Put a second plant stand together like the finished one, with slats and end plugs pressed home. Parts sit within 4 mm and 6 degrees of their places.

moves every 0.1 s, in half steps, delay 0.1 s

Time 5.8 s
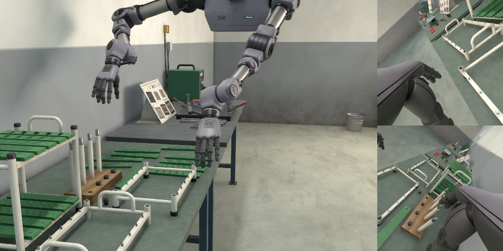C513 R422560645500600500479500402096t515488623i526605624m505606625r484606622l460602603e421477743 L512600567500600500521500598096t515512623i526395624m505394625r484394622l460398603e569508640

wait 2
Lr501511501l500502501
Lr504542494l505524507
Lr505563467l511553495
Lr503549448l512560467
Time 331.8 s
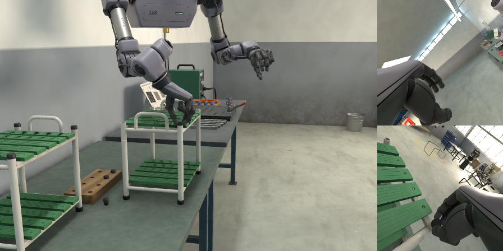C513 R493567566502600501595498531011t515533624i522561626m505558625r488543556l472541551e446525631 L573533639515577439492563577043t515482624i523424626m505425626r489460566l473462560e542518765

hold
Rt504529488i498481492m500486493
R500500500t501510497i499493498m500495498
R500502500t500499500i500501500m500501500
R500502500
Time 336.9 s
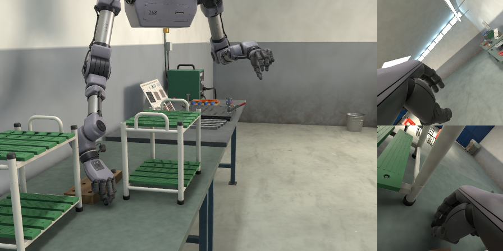C513 R429634565500600500575500433016t515531625i522563626m505561626r489540566l473537560e410530638 L573533639515577439492563577043t515482624i523424626m505425626r489460566l473462560e542518765

Rt504531487i499486495m500486493r500500497l500500497
Rt505536483i499483493m500484492
R500498500t503528488i499486495m500487494r500500497l500500497
R500486500i499486494r500500497l500500498
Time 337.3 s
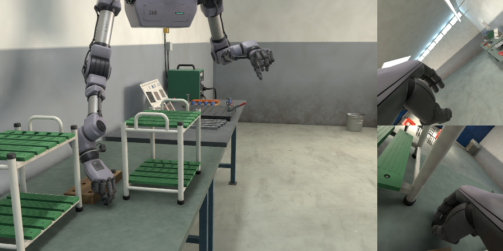C513 R429634565500600500574500433012t515535624i522563625m505560625r489540562l473537556e410530638 L573533639515577439492563577043t515482624i523424626m505425626r489460566l473462560e542518765

R500470500l500500498
R498464499r500500497l500500498
R500468500
R500480500t504529487i499484494m500486493r500501497l500501498
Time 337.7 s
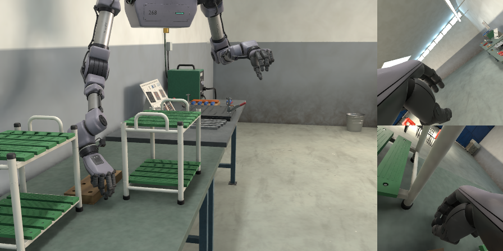C513 R429628565500600500575500433012t515535624i522563625m505560625r489540559l473537554e406532644 L573533639515577439492563577043t515482624i523424626m505425626r489460566l473462560e542518765

Rl500501498
hold
Rr500501499l500501499
R500496500
R500474500
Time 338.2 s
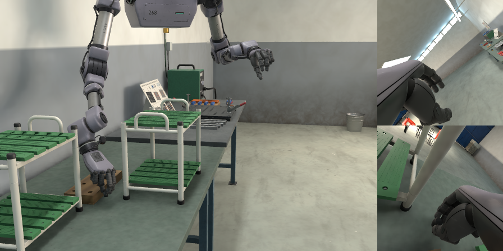C513 R429627565500600500574500433012t515535624i522563625m505560625r488542556l473539552e406532645 L573533639515577439492563577043t515482624i523424626m505425626r489460566l473462560e542518765

R500446500r500501499l500501499
R500420500
R500404500t504532484i499482493m500484492
R500396500t505536482i498480493m500482491
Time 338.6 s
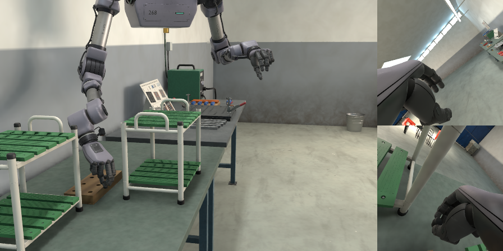C513 R429614565500600500574500433012t515535624i522563625m505560625r488543555l472540551e398532653 L573533639515577439492563577043t515482624i523424626m505425626r489460566l473462560e543518765

R502398501t505537480i498479492m500481490
R509394505502500501500
R515398511502502501500
R523400518501510498500
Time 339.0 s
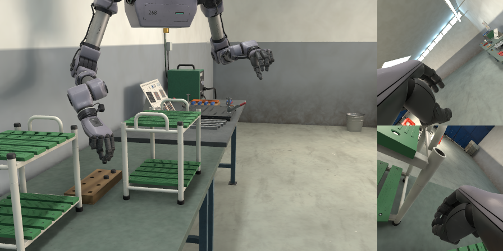C513 R430592566499600500574500433011t514535624i522563625m505560625r488543555l472540551e389530658 L573533639515577439492563577043t515482624i523424626m505425626r489460566l473462560e543518765

R532406525499518497500
R538408531499522497500
R544410533499522497500
R543416535499522497500
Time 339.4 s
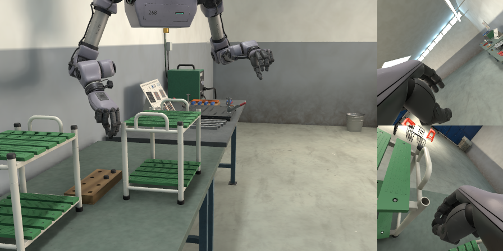C513 R437572571500600499565499424011t514535624i522563625m505560625r488543555l472540551e391531665 L573533639515577439492563577043t515482624i523424626m505425626r489460566l473462560e542518765

R540432532499520497500
R529474522500514500500
R517510512
R507520504
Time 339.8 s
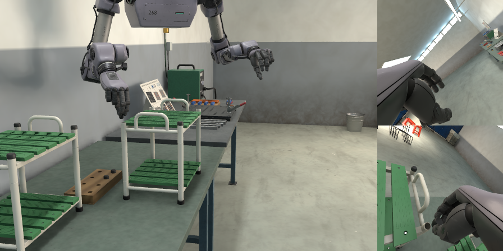C513 R444562577501600497555497417011t514535624i522563625m505560625r488543555l472540551e402535671 L573533639515577439492563577043t515482624i523424626m505425626r489460566l473462560e542518765

R502510501500500500500
hold
R500500500
hold
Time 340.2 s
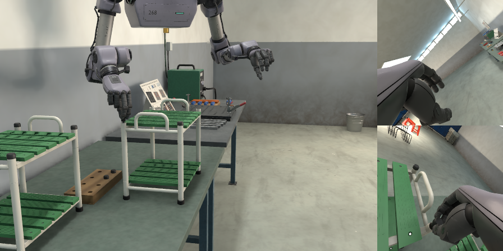C513 R444564577501600497555497417011t514535624i522563625m505560625r488543555l472540551e403535672 L573533639515577439492563577043t515482624i523424626m505425626r489460566l473462560e542518765

R498504499
R499510502501500498500
R499514502
R500512500
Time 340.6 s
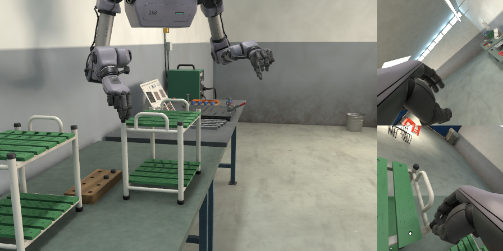C513 R444565577502600498555497417011t514535624i522563625m505560625r488543555l472540551e402535672 L573533639515577439492563577043t515482624i523424626m505425626r489460566l473462560e542518765

R500508500
hold
hold
Rt506536481i498478490
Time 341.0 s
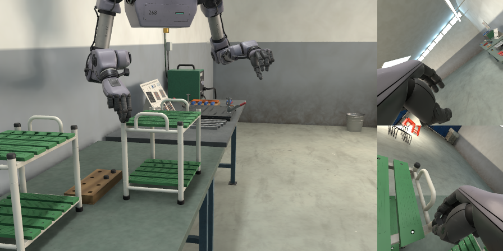C513 R444566577502600498555497417011t514535624i522563625m505560625r488543555l472540551e402535672 L573533639515577439492563577043t515482624i523424626m505425626r489460566l473462560e542518765

hold
R500508500
R499514502
R499518504
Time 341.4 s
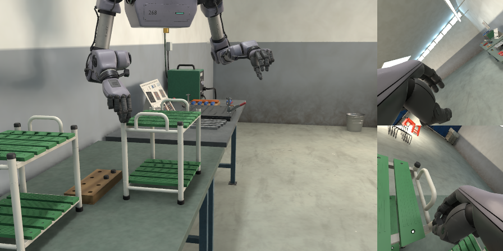C513 R444568577502600498555497417011t515535624i522562625m505560625r488543555l472540551e403535673 L573533639515577439492563577043t515482624i523424626m505425626r489460566l473462560e542518765

R499518504
R499518504
hold
R499510504
R499504504
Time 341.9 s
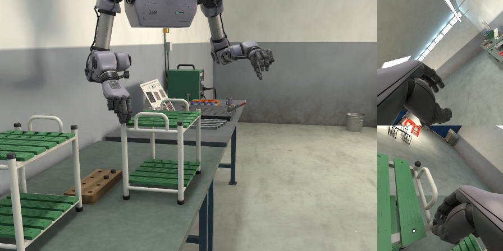C513 R444568577502600497555496417011t515535624i522562625m505560624r488543555l472540551e403535673 L573533639515577438492563577043t515482624i523424626m505425626r489460566l473462560e542518765

R499498502
R500494500
R500494500
R501494498
